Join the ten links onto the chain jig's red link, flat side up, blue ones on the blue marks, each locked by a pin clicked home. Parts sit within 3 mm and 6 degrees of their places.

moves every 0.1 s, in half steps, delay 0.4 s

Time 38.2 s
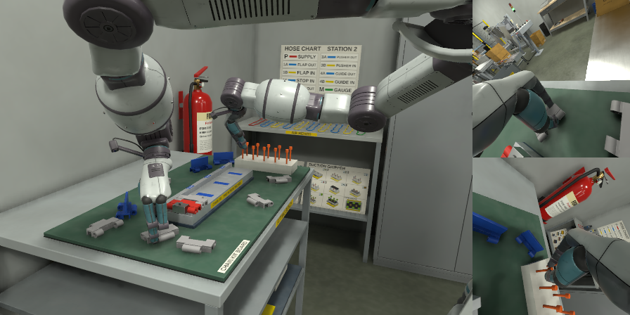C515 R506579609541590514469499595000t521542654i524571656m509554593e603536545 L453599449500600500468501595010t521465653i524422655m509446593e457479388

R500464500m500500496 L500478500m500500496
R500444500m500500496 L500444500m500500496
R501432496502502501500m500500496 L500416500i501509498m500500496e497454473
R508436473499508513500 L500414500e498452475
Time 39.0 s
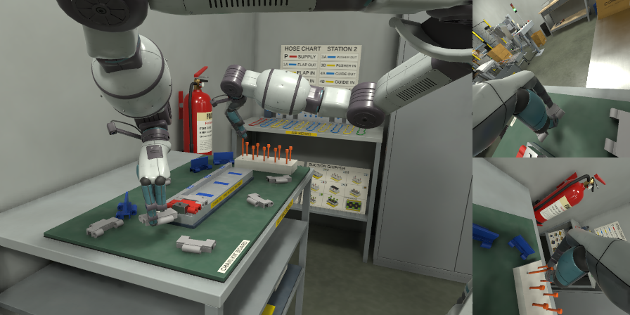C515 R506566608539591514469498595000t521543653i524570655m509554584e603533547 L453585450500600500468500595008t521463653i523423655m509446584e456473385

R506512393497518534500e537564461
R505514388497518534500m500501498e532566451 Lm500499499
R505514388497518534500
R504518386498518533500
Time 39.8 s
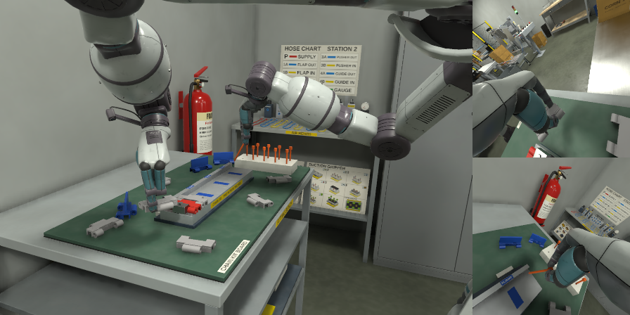C515 R508566572496600508493492599000t521543653i524570655m509555579e620555535 L453579449501600500468500595009t521463653i523423655m509445579e456469382

R502522385498516533500e524556415
R502522385498516533500e527552412
R502520385497516534500e527546409
R502522385497518534500e528542407
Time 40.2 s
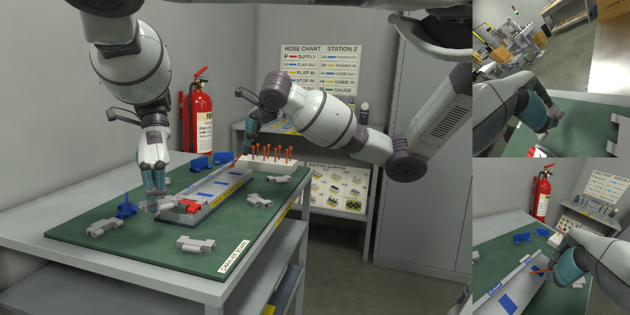C515 R508570546470595508509494599000t521543653i524570655m509556578e626568520 L453580449501600500468501595009t521463653i523423655m509445579e456469382

R502524385497518534500e529538406
R501524387499516534500e529534406
R500524385499516534500e531530404
R500526385498518536500e531524404 L500500500
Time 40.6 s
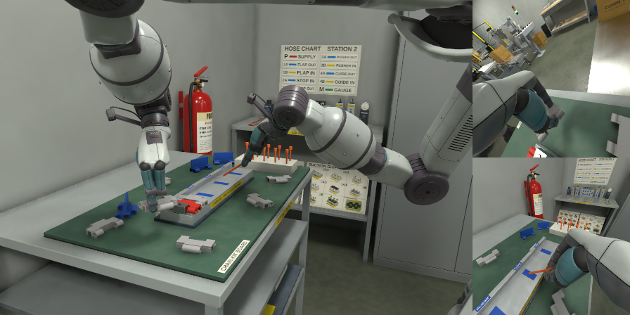C515 R509573526451587511519499598000t521543653i524570655m509556578e632579503 L453579449501600500468500595009t521463653i523423655m509445579e456469382

R498526387497518537500e529518409
R497530391498516536500e528514413
R495534397498516536500e524512418
R488540404498516536500e515508425
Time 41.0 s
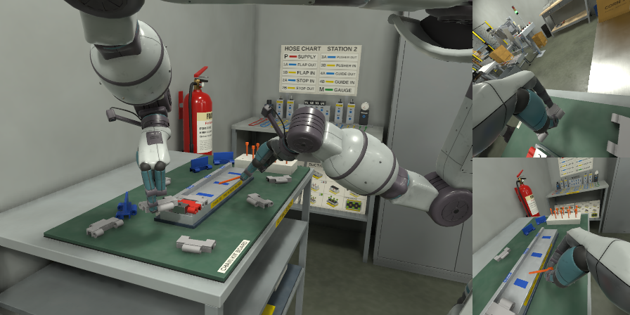C515 R508578499431571517532507595000t521543653i524570655m509556578e638586483 L453580449501600499468501595009t521463653i523423655m509445579e456469382

R485546417498516533500e507502437
R481548446498510520500e499500459
R480542474e492500482
R487528491
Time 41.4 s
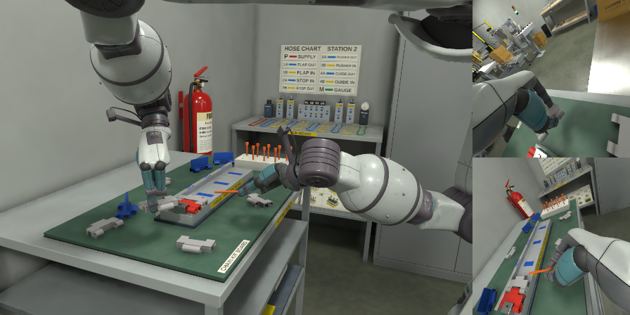C515 R507583478418551525539518590000t521543653i524570655m509556578e644589465 L453579449501600500468501595009t521463653i523423655m509445579e456469382

R496510499
hold
hold
hold
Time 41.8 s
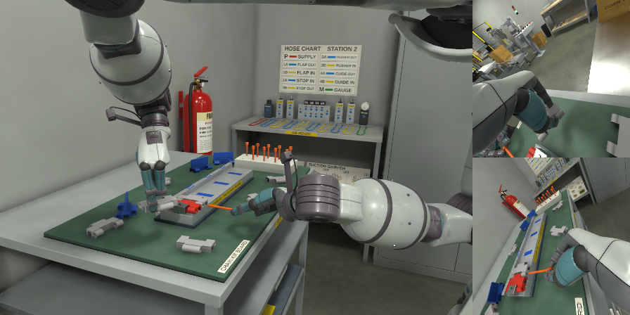C515 R504591468414541530542524588000t521543653i524570655m509556578e644590456 L453579449501600500468500595009t521463653i523423655m509445579e456469382

hold
R498500506500498500500
R494498510
R491498511502498501500
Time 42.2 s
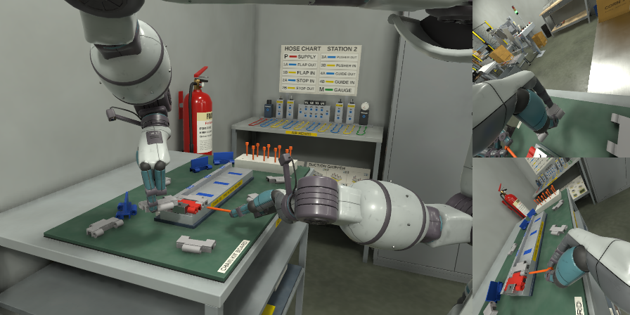C515 R503592468414541530542524588000t521543653i524570655m509556578e644590456 L453579449501600500468501595009t521463653i523423655m509445579e456469382

R489500506
R485500505
R481500507
R474500512
R470500513e471496509
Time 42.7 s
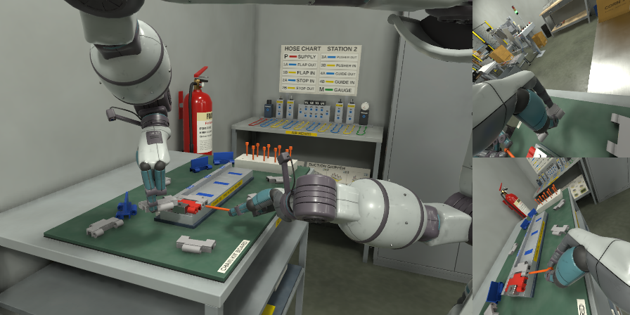C515 R502592469414541529541524588000t521543653i524570655m509556578e643590457 L453579449501600500468501595009t521463653i523423655m509445579e456469382

R466498515
R467500513t501507498i501494498
R478500510t500502499i500498499
R489500504t500499500i500501500
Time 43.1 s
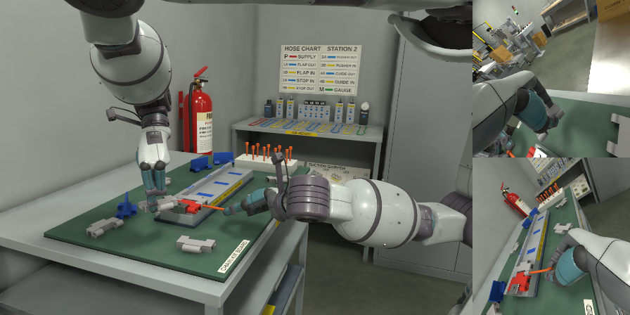C515 R498592471413540529541523588000t521543653i524570655m509556578e640590457 L453579449501600500468501595009t521463653i523423655m509445579e456469382

hold
R497502500t501499500i500501500
Rt501499500i500501500
R500500500t500497500i499503500
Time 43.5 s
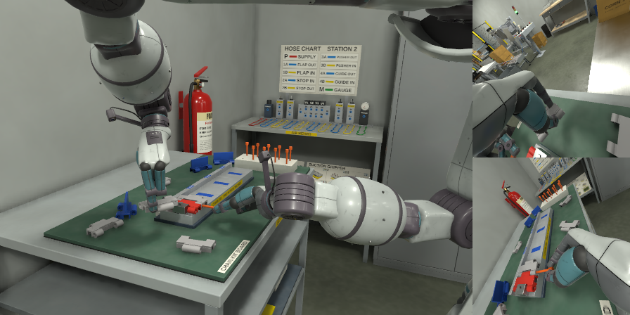C515 R492592473413540529541523588000t521543653i524571655m509556578e634589458 L453580449501600500468501595009t521463653i523423655m509445579e456469382

R504500498t500493500i499508500m500499505
R508502497i499508500
R530502487t500496500m500499510
R548500481e542506497
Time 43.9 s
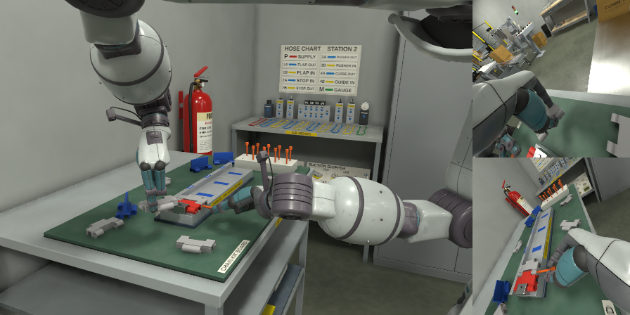C515 R491592474413540529541523588002t521542653i524572655m509556578e634589458 L453580449501600500468501595009t521463653i523423655m509445579e456469382

R540500485i500501500m500501505e534504501
R515498495m500500503
Rm500500503
Rm500500503
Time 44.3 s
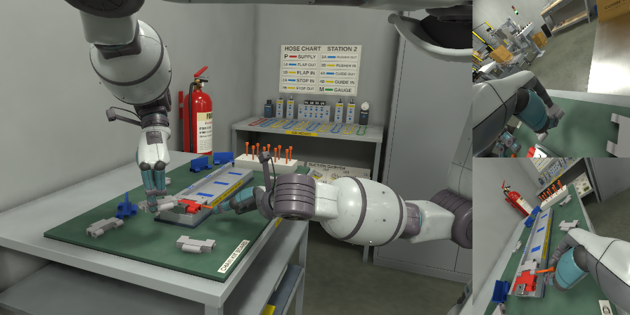C515 R494592473413540529541524588012t521535653i523580655m509554584e636589457 L453580449501600500468501595009t521463653i523423655m509445579e456469382

Rm500500503
hold
hold
Lt502491498
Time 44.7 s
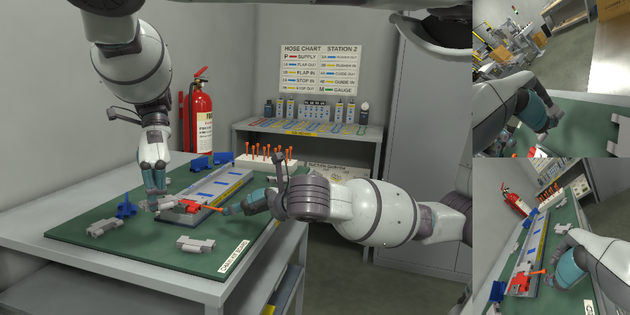C515 R499592471413540529540524588012t521535653i523581655m509554590e641589458 L453579449500600500468500595009t521463653i523423655m509445579e456469382

L500498500
hold
hold
hold
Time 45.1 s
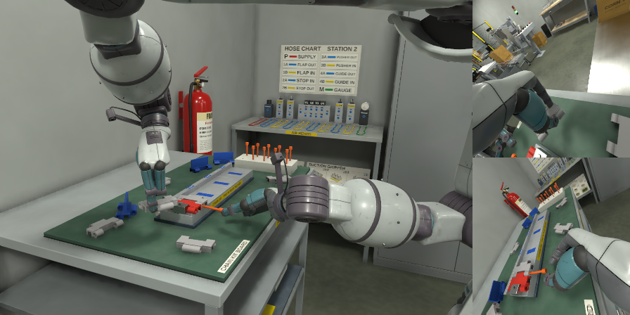C515 R499592471413540529541523588012t521535653i523581655m509554593e640589458 L453579449501600500468501595009t521463653i523423655m509445579e456469382

R496498483500496500500
R491496471498492499500
R487496473500492497500
R485496487
R479496500500498500500
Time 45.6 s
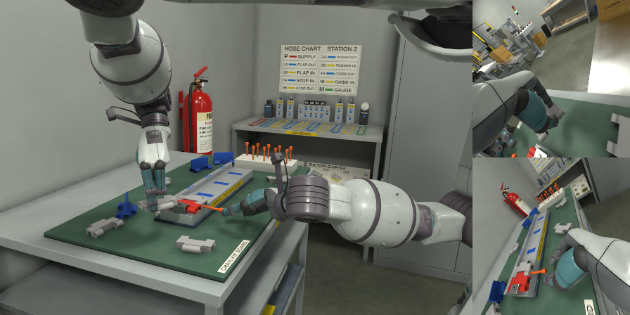C515 R499592471413540529541523588012t521535653i523581655m509554593e640589458 L453579449501600500468501595009t522463653i523423655m509445579e456469382

R475496507e476498509
R472496510
R468498512
R465500512e470494519
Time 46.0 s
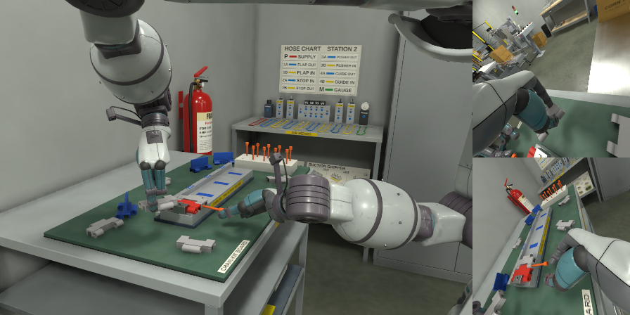C515 R497591466413542525537523590012t521535653i523581655m509554593e639589456 L453579449501600500468501595009t522463653i523423655m509445579e456469382

R463500515i499502501e465492533
R461502517e466492536 L499504502
R463502515i500502501e466492536
R466500515e467492535
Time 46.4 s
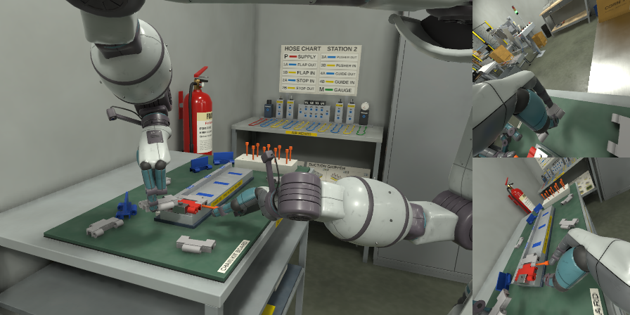C515 R492591467413542525537523590012t521535653i523580654m509554593e635589457 L453579449500600500468501595009t522463653i523423655m509445579e456469382

R470500513e471492533
R478502510e482494524
R483502507
hold
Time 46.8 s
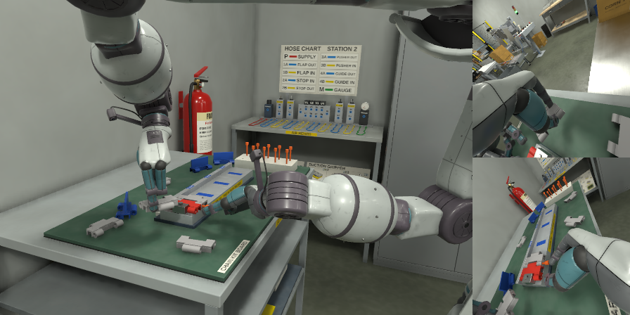C515 R486591469413542526538523590012t521535653i523581655m509554593e628587462 L454579449500600500468501595009t522463653i523423655m509445579e456469382

hold
hold
hold
L496504502
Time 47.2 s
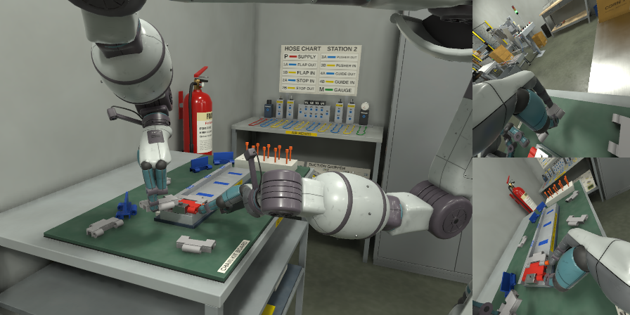C515 R484590470413542526538523590012t521535653i523581655m509554593e624587466 L454579449500600500468500595009t522463653i523423655m509445579e456469382

R483502507 L493506502
hold
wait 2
R504502498 L500496506500488500500
R524498494500494500500t500501500i500499500 L505488512500476500500
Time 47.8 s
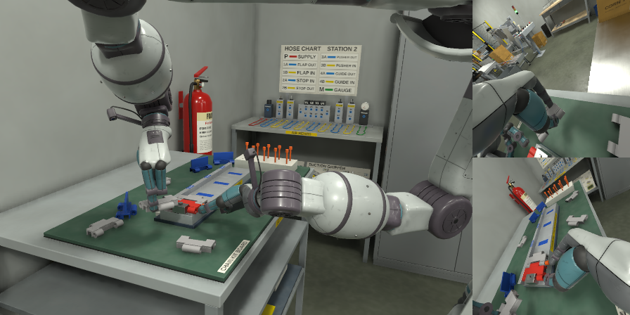C515 R484590470413542526538523589012t521535653i523581655m509554593e624586466 L453579449500600500468500595009t522463653i523423655m509445579e456469383

R542486507502490489500i500497499 L511486521500468500500
R550464531501488477500t501505499i501493498m500500498e530502542 L517488526501464498500
R544458560502486470500t500500501i500499500m499500500e515496561 L522492530501460498500
R534466580503484466500t501500500e506490572 L522496533500458500500e501504511
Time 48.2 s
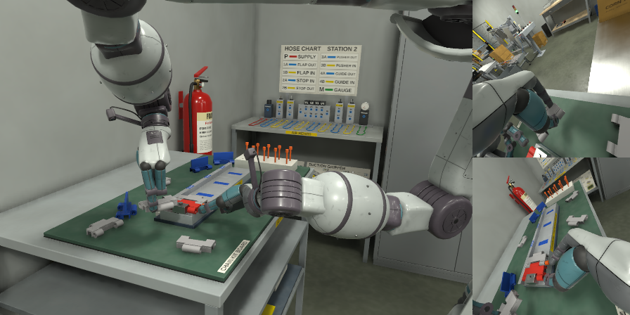C515 R485590470413542526538523590013t521535653i523582655m509554593e625587466 L453579450500600500465500594009t522463653i523423655m509445579e456469382

R523476595503484463500t500502500i500498500m500500499e501486578 L521498534500460500500e501504511
R518476601503484463500t500501500i500501500m500500501e495480581 L519498536501460498500e501506508
R520478605503484463500e493476584 L521500534501460498500e500510506
R518478607502484464500m500500501e493474587 L523500534501460498500e500510503
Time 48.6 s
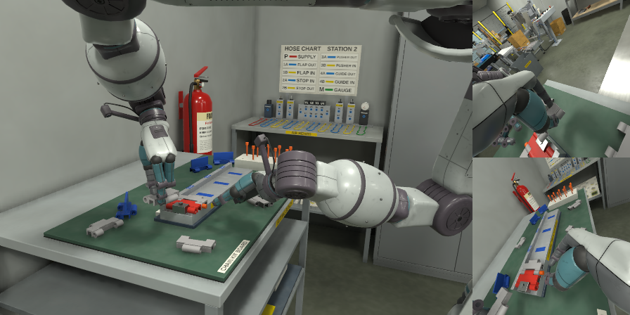C515 R493585475418553520534517593007t522538653i524577654m509554592e631587473 L456577455500600500442500582009t522463653i523423655m509445579e456470383

R517478608502484464500e490468587 L525498535501460498500e500508500
R516478610503484466500e489464586 L524498537501460498500e500508497
R516480610503484466500e490460584 L524498537501458498500e500506497
R517484608503486466500e491458583 L524502537501458498500
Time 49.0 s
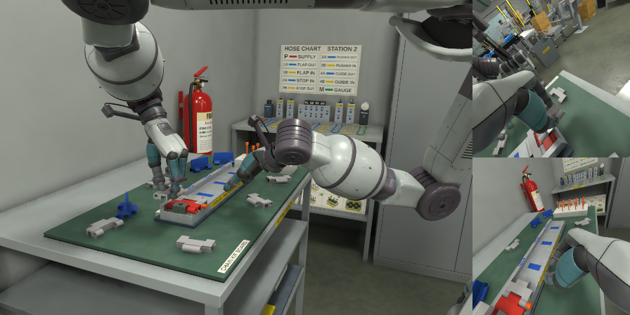C515 R498581496432572513526507596008t522538653i524578655m508554593e630583490 L461577462500600499421500562009t522463653i523423655m509445579e456471386

R514482608502486467500e490454581 L524500537503460500500
R514482608502486467500 L525500535503460500500
R514480608502484467500 L525500535503460500500
R515482607503484466500 L525500535501460498500
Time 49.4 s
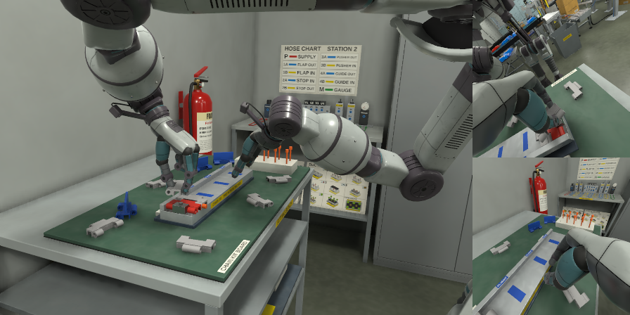C515 R502578518451587508516500599009t521537653i523579655m508554593e628576507 L466577469500600499407500536009t522463653i523423655m509445579e456473386

R517484608503484466500e490442571 L524498537501460498500e499500492
R515484607503486466500e490440569 L524498537503460500500e499496492
R514484608502486467500e489438565 L524500537503458500500e499496489
R513486607502484467500 L525500535503458500500
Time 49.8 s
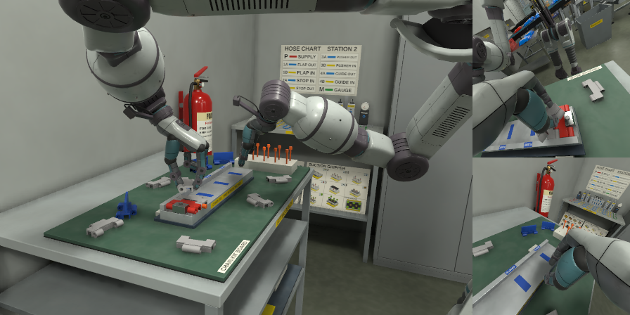C515 R506575540472596506505496600009t521537653i523579655m508554593e626567523 L471577477500600500400500508009t522463653i523423655m509445579e456474385

R514486605503484466500 L523502534503460500500
R512486604503484466500 L522502533503460500500
R512490601503484466500 L520502531502460501500e499490492
R512494598503484466500 L522504530502460501500e498486496
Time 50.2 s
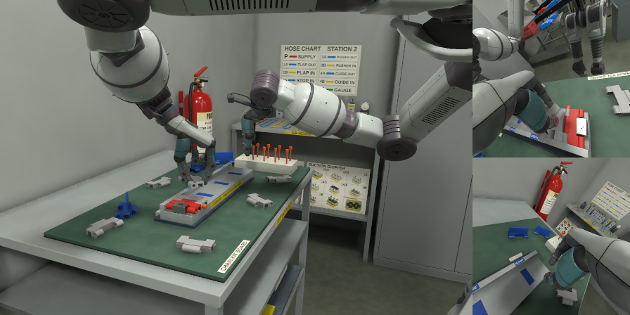C515 R510572563496600506493494600009t521537653i523579655m508554593e624554537 L476577485500600499402500479009t522463653i523423655m509445579e456474384

R513500594503484466500 L520508528503460500500e500486497
R513508586504484469500 L520514523503462500500
R508516563503490481500 L511520515503472500500
R507526538502496491500 L509528505503484500500t500491498i501510497
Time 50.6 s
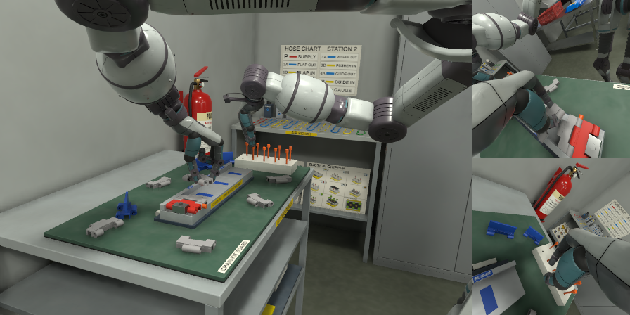C515 R513569585521597509480495598009t521537653i523579655m508554593e620542547 L480577492500600499413499451009t522463653i523423655m509445579e456473383

R504522517501498498500 L504524501
R500508506
hold
R501502498
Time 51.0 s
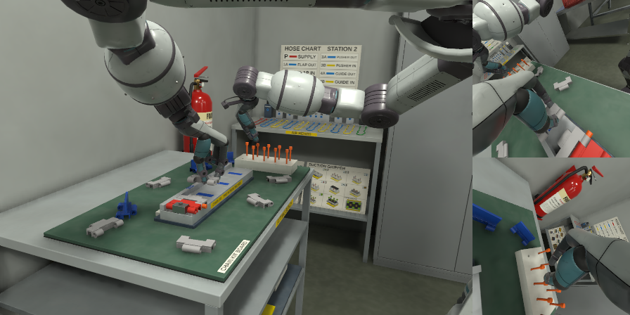C515 R516569601540591513470499596009t521537653i523579655m508554593e616533552 L483579497500600499427499432009t522463653i523423655m509445579e456471384

hold
Lt501494499i501506499
L500498500t501497499i501504499m500500501
L501496498t501496499m500500503
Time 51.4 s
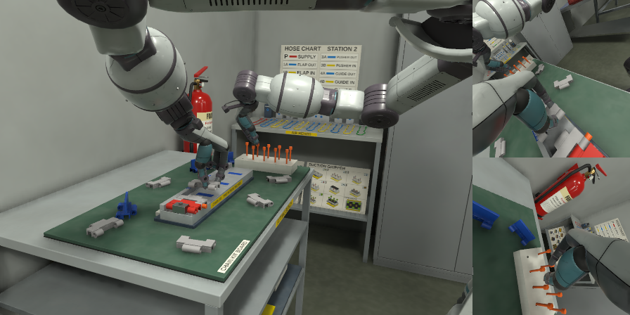C515 R517573605541590514469499595009t521537653i523579655m508554593e616534552 L484583497500600500430500429009t521463653i524423655m509445579e456472384

hold
Li500504499m500501503
hold
hold
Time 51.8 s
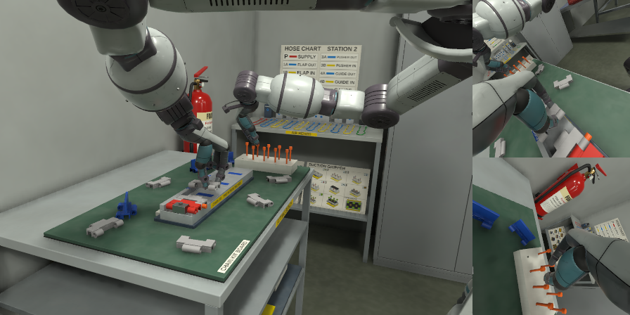C515 R517573605541590514469499595009t521537653i523579655m508554593e616534552 L484583497500600500430500429009t521464653i524423655m509445579e456472383

R497520500 L500510503
R497536500t500502500i500499500 L500520503499498502500
R498538499t500505500i500496500e498508496 L500530503e501510514
R499518502 L497530503e501510511
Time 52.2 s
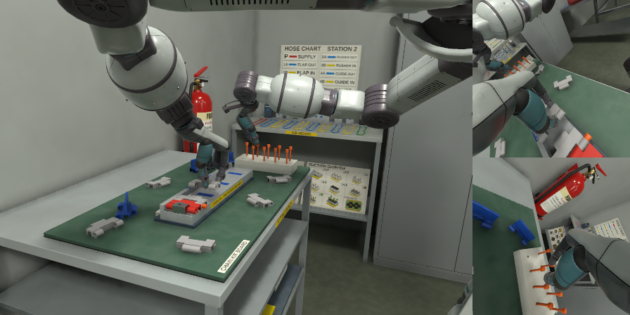C515 R517573604541590514469499595009t521537653i523579655m508554593e616534552 L484582497500600501430500429009t521464653i524423655m509445583e456472383

Rt500505500i501496500 L499524502e501512508
Rt500504500i501496500 L503518500t501496499i501503499m500500501e500512506
R500500500t500504500i501496500 L500508500t500499500i500501500e500506503
Rt500504500i500496500 L498502499t500501500i500499500m500500499
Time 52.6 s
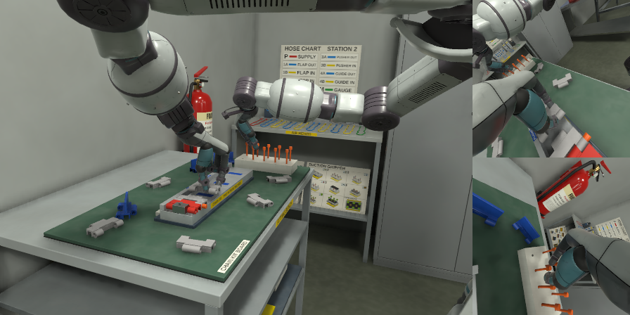C515 R517579604541590514469499595007t522539653i524578655m508554593e616536550 L484586498499600500430500428009t521464653i523423655m509446583e456474385

Rt500502499i500498499 Lm500500499
Rt500505498i500495498m500500497 L501500498499500502500t500501500i500499500
R500498500t500509497i501492497m500499496 L503496503489500509500t500501500
R500492500t501509497 L506492505477500520500t500503500i499497500e504454556
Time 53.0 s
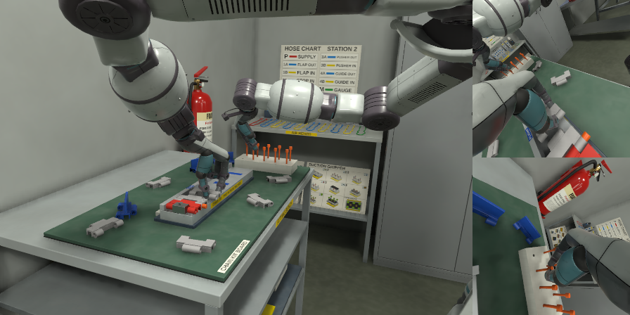C515 R517579605541590514469499595000t522544653i524574655m508554593e616535551 L484590498499600500430499428010t522464653i524422655m509446583e456476386

R502482501i501492498m500500496 L509490508472500526500e507458565
R502468501m500500496 L508492507472500529500t500502500i499497500m500500502e508474560
R500444500m500500496 L503492500472500529500t500499500i500498500m500500503e509478559
R500430494499500502500m500500496 L501492493473500527500e510484552
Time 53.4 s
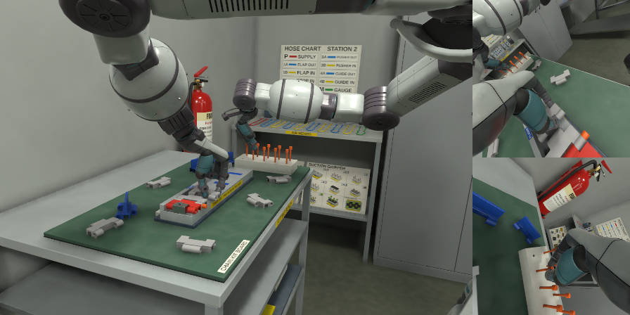C515 R516579605541590514469499595000t522545653i524573655m508554592e616535551 L484590497498600499430498428012t521466653i523421655m509446582e456474388

R507440474498506511500 L496496483481500518500m500500503e506498521
R511460451497512524500m500500496 L492500479e498510490
R511486430499516531500 L485504484m499500503
R507500419498518533500i502491497m500500497 L481502497m499500503
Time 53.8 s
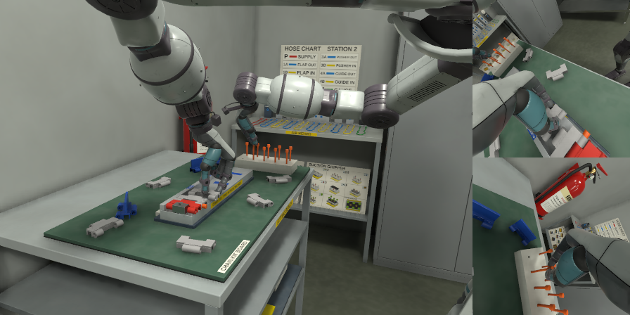C515 R517572605541590514469499595000t522546653i524573655m508554586e616533552 L485588498479595478434469432016t521468653i523418655m509446584e458467400

R503506412497518534500m500501498 L479498500
R503514409497518534500 L484500494m500500503
R501518405498518533500i501492497m500502498e530558457 L492500491m500500503
R498518400499518534500e527558454 L495498493
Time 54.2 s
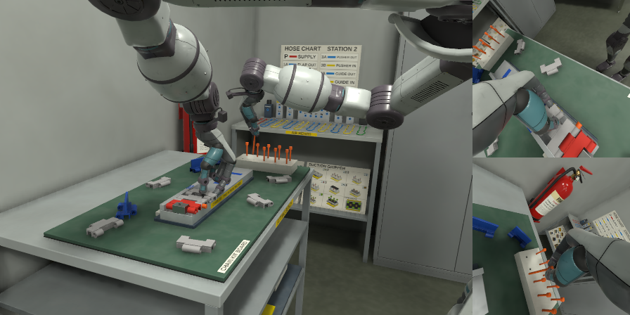C515 R518564596528595511476496597000t522546653i524573655m509554582e621536552 L483588494472591470436459435014t521467653i523418655m509446587e458468401

R498518397498516536500 L498500496
R499526395497516534500 L500502497i499503499
R498522397497518534500 L503492503
R498522397498518533500e518558434 L507478504
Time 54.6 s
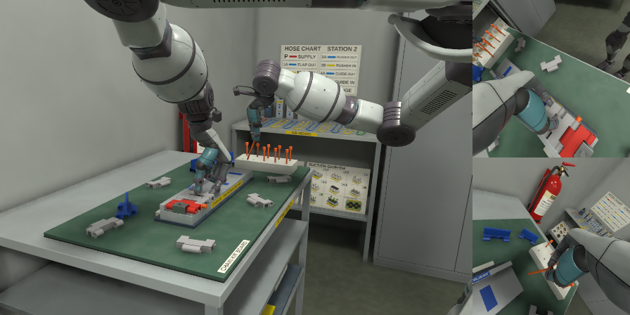C515 R518566577504600508489493599000t522545653i525572655m509555580e628548545 L480587493472591470436459435015t521467653i523416655m508446591e458469400

R499524395498516533500e521554431 L506456502
R497524394497516534500e522554426 L505438504500498500500t500499500i500502500m500500501
R499524392497516534500e522554421 L500444518506486500500i500501500
R499526392498518536500e522552418 L495466536508472499500t500497499i500503499
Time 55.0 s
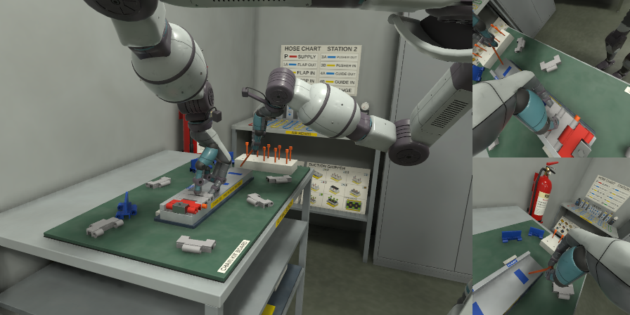C515 R516569556479598507503493600000t522545653i524572654m509556578e634561533 L480587492471591470436459435015t521467653i523417655m508446592e458468399

R497526394499518534500e521548415 L489486552510466501500t500499500i500501500
R495526397499516534500e521544412 L487492563510464501500i500499500
R495526397498516536500e523538411 L490498569510464501500t500498500i500501500m500499500
R496528395497516534500e523536411 L489502570511464502500t501494499i501506499m500500497
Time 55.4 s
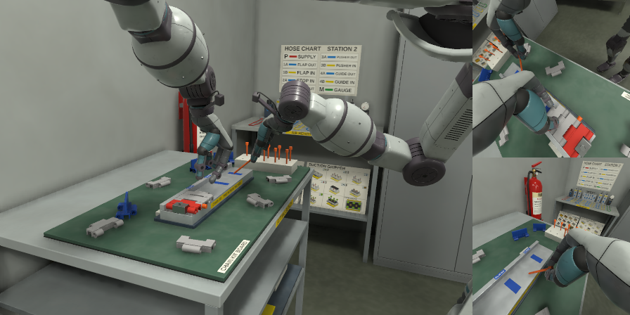C515 R515573535457590509516497599000t522545653i524572654m509556578e639572518 L481576494472592471439460432013t521466653i523419655m508446592e458463397

R495524397498516536500e520530411 L489500573514464502500t501492498i501508498m500501496
R495526400498516536500e520526414 L488502574513464501500t500501501i500498501m500500501
R492528406498518536500e519522415 L487504576511466502500t499503501i499496501
R491532410498518536500e513518418 L487504579511466502500t500501501i500499501m500499502
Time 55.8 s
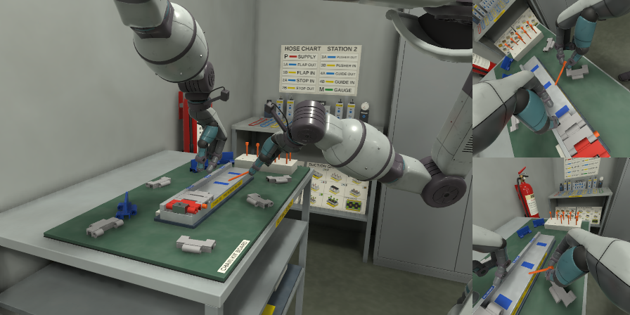C515 R514578513437577515528504596000t522545653i524572654m509556578e644582500 L479575506480593471459464416012t521465653i523419654m508446592e458462403

R486536416499516534500e508514424 L488504580513464503500t500501500i500500501m500499501
R482540423499514531500e503510433 L488506577513464503500t500498500i500502500
R477538448499510523500e493504454 L490504566511470502500t500501500i500499500m500500501
R476536473 L492504552510478501500
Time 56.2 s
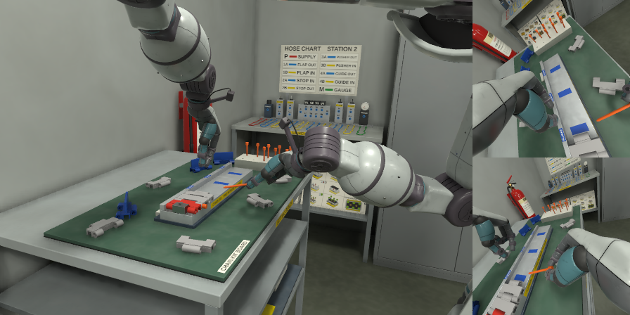C515 R513582493422559522536514592000t522545653i524572654m509556578e648587482 L476575522486595473482471406008t522462653i524421655m509446592e461462412

R483522493 L495504530506488502500
hold
hold
hold
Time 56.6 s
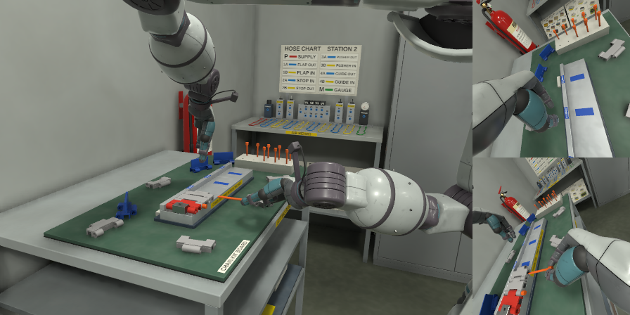C515 R509589478414541530542523588000t522545653i524572654m509556578e648589468 L474575537491597478506478403007t522462653i524422655m509445593e464464423

hold
hold
R497502503502500501500 L498502514503490500500
R493502505502502501500 L495502530506478500500
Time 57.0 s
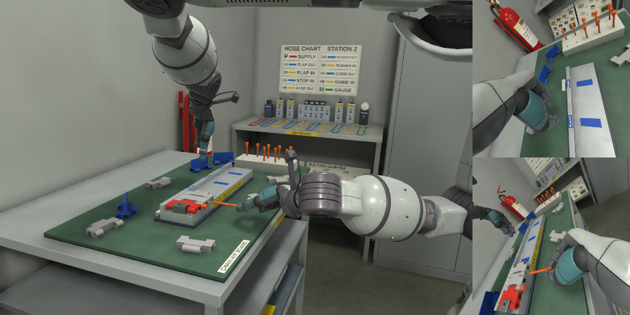C515 R507592477414541530542524588000t522545653i524572654m509556578e647589467 L473576541491598480511481403009t522463653i524421655m509446593e465465425

R489500506500502503500 L493502550508470499500
R486498507 L490502563510468501500e520512547
R485500508 L491504574511466502500e528514556
R482500508 L489504576511466502500e531520559
